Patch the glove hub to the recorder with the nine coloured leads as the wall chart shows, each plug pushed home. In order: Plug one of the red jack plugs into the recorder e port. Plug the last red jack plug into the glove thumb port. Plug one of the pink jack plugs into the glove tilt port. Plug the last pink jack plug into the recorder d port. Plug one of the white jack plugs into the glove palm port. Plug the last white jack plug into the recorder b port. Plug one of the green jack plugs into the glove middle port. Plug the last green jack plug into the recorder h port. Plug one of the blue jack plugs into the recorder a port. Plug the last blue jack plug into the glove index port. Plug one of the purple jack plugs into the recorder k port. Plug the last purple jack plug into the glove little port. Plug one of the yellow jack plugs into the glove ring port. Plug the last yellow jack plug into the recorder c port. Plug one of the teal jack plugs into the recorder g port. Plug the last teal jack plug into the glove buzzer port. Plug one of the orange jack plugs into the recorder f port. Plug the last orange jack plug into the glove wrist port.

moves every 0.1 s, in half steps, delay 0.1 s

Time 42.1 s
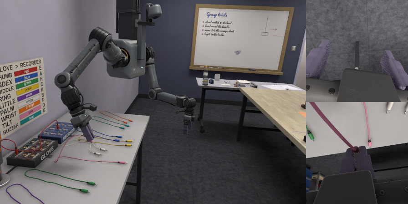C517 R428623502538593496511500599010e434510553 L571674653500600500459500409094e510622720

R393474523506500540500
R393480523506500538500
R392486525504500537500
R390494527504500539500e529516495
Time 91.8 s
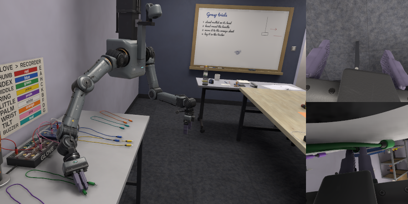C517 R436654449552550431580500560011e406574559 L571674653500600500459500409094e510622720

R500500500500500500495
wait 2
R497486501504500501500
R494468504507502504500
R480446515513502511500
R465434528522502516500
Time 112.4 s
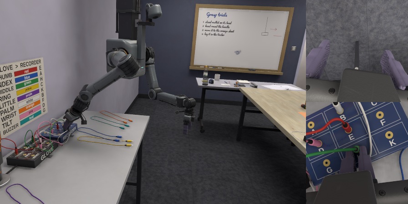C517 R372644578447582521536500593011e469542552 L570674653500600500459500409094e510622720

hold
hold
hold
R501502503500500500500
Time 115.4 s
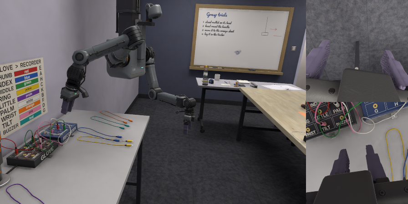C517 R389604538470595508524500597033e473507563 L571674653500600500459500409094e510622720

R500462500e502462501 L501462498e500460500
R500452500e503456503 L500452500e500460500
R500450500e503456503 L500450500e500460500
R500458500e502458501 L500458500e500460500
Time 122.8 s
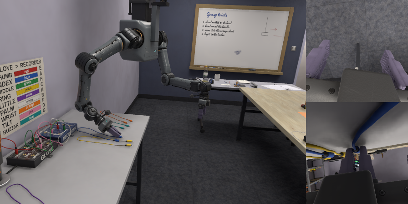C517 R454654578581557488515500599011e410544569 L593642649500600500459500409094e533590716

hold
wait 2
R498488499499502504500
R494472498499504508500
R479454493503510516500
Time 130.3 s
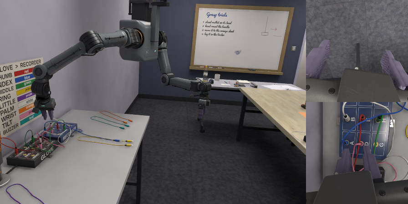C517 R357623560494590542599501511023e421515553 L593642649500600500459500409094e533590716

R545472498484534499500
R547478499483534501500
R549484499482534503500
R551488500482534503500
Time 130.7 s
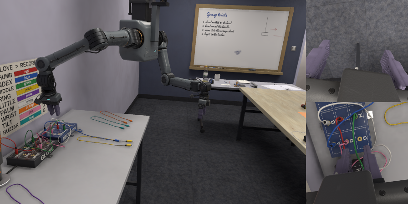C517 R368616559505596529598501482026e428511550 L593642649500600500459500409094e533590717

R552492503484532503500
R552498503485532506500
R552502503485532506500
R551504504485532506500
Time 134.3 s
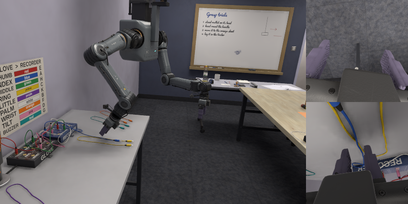C517 R430648571447582521463500407026e426530553 L593642649500600500459500409094e533590716

R491528503e501518504
R491530501
R496524499
R497514501
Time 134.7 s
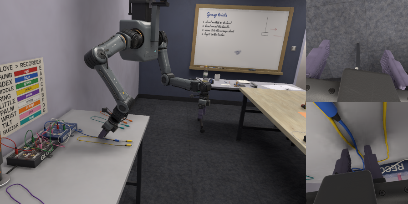C517 R428654572447582521463500407026e426534554 L593642649500600500459500409094e533590716

R498506499
R500502500
hold
R500500500500502500474
R500500500
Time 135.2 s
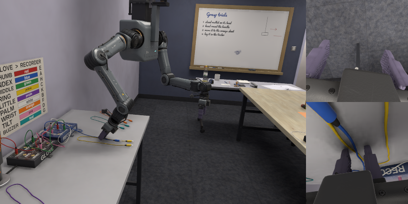C517 R428655572447582521463500407026e426536555 L593642649500600500459500409094e533590716

hold
hold
hold
hold
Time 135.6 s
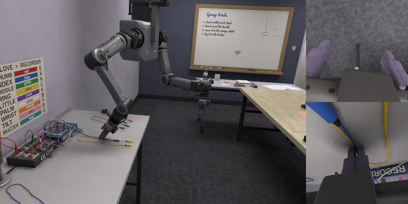C517 R428655572447582522462500407002e426536555 L593642649500600500459500409094e533590716

hold
hold
R499492497497494497500
R494484492496488492500
R482482477496484488500
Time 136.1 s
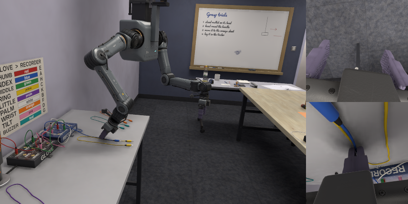C517 R428655572447583520464500407002e426535555 L593642649500600500459500409094e533590716

R472482465496480486500
R463486458497478484500
R461496458497478482500
R466508463497478482500
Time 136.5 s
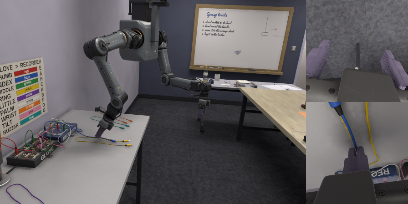C517 R422651565454588510478500402002e427521551 L593642649500600500459500409094e533590716

R473514472497478484500
R485514482498482487500
R494512492499488489529
R499508496499494496500
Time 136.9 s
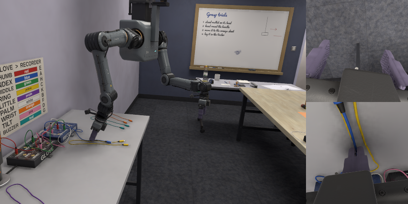C517 R416653559463593503494500400002e429514550 L593642649500600500459500409094e533590716

R501502498498498499500
hold
hold
hold
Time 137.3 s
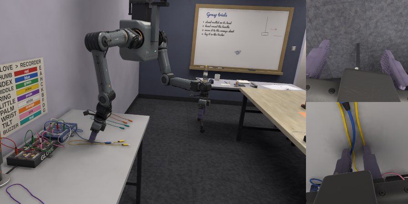C517 R416654558465594501496500400031e429514550 L593642649500600500459500409094e533590716

R500498500
R500480500
R499458502
R500450500
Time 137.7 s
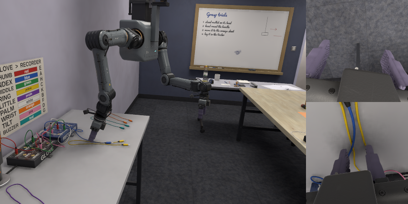C517 R416651558465594501496499400031e430513549 L593642649500600500459500409094e533590716

R500454500
R500472500
hold
hold
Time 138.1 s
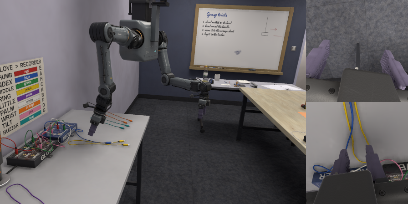C517 R416643558465594501496499400031e435503548 L593642649500600500459500409094e533590716

hold
R503498499500492500500
R503498499501482503500
R503498497500474506500
R504498495499468508500
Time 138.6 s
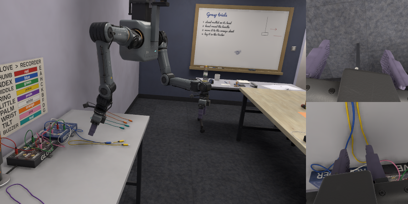C517 R416643558465594499501500400031e435503548 L593642649500600500459500409094e533590716

R506498496499464508500
R506498496497464508500
R506498496497464508500
R508498496497464508500
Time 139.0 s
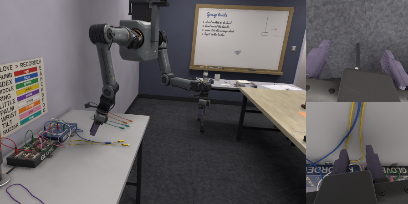C517 R417642557461591488529500404031e434505548 L593642649500600500459500409094e533590716

R508498496496464507500
R508500494496464505500
R508500494496464505500
R508498494496464507500
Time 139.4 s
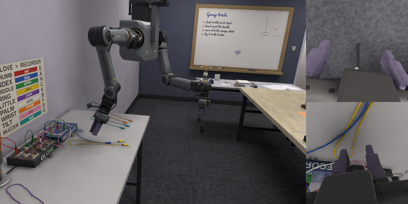C517 R419642556461589477551500414031e433508548 L593642649500600500459500409094e533590716

R510498495494464506500
R510500495494464504500
R510500495494464504500
R510500495492464504500
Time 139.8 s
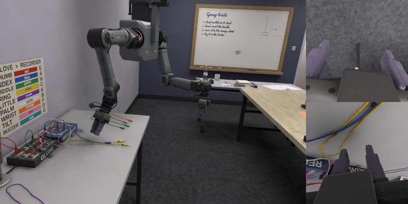C517 R421642555466586462575500434031e432510548 L593642649500600500459500409094e533590716

R512500496492464504500
R511500497494462504500
R511500497493462502500
R512500496493464502500
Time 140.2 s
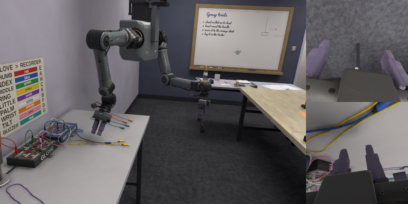C517 R424642554475583450589500454031e430512549 L593642649500600500459500409094e533590716

R512498496493464502500
R515498494491462501500
R513500494492462499500
R513500494490462499500
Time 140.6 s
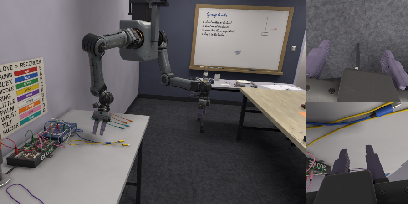C517 R427642553490580440599501484031e423519552 L594642649500600500459500409094e533590716

R516500495490462499500
R515502499490462499500
R515502499492462497500e487524515
R515500499492464497500e490518511
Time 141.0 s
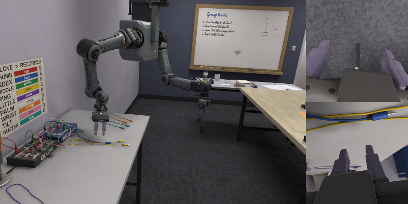C517 R430642552508575435599500512031e415526558 L593642649500600500459500409094e533590716

R518500497492464497500e485512514
R512502502492464497500
R512502502493462496500
R515502501493462496500
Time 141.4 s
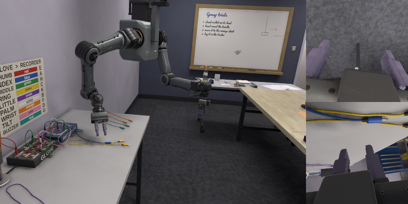C517 R433642552527571435592500539031e413529560 L593642649500600500459500409094e533589716

R515502501493464496500
R514502503494464494500
R511502504496464494500
R511504504495464496500
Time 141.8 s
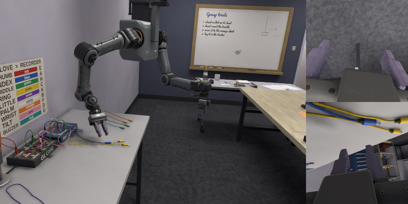C517 R436642553547567442577500563031e411531562 L593642649500600500459500409094e533589716

R511504504496464494500
R511504506496464494500
R511504504496464494500
R511504504496464492500
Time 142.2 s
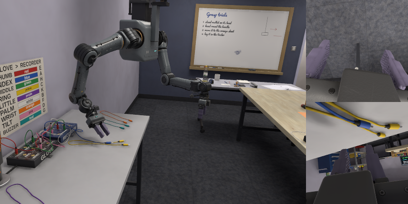C517 R438643554564563456557500582031e410532563 L593642649500600500459500409094e533589716

R509504505496464492500
R506504508498464493500
R506504506498464493500
R506506506498464493500
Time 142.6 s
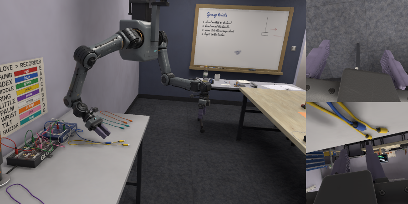C517 R440644555577558474532500595031e410535565 L593642649500600500459500409094e533589716

R506506506498464493500
R504506508500464494500
R502506507500466494500e492522516
R502504507500470494500
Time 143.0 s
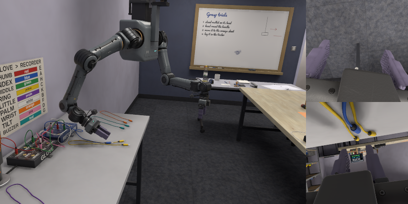C517 R442645556584553493508500600031e409540567 L593642649500600500459500409094e533589716

R498502506501480496500
R502502501501490498500e493506508
hold
hold
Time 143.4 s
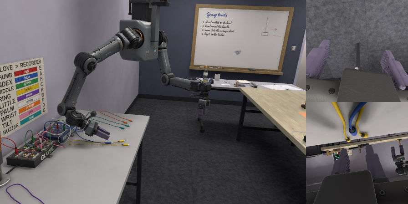C517 R442646558586550510489500599031e408543570 L593642649500600500459500409094e533590716

hold
R500508500500500500494
R498516499
R499524502
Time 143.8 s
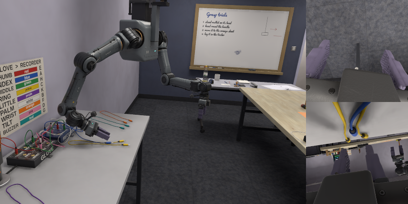C517 R442647557586550510488500599031e408544571 L593642649500600500459500409094e533590716

R499528502
R500524500
R500514500
R498506499
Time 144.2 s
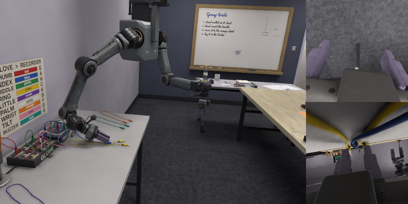C517 R442652558586550511488500599025e407550575 L593642649500600500459500409094e533590716

hold
hold
R500500500500500500474
hold
hold
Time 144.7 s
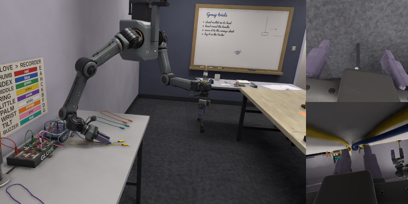C517 R441653558586550511488500599025e407551576 L593642649500600500459500409094e533590716

hold
hold
hold
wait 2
R499486497499498502500
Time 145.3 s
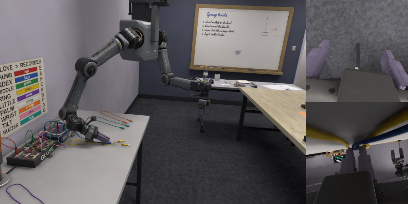C517 R441653558586550511488500599010e407551576 L593642649500600500459500409094e533590716

R495470496499498508500
R478448489497500520500
R459432484496500530500
R442430479494498536500
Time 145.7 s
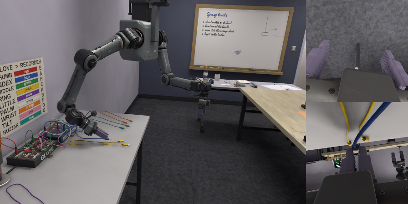C517 R439647557582557510488500599010e410539566 L593642649500600500459500409094e533590716

R433436473496498537500
R425442471496500537500
R420446469496500537500
R414452467496498537500
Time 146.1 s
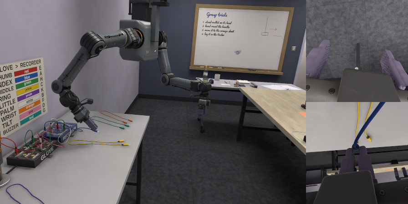C517 R422630550559580508487500599010e422517553 L593642649500600500459500409094e533590716

R411458464494498538500
R409462463494500538500
R405466462496500539500
R403470461496500539500
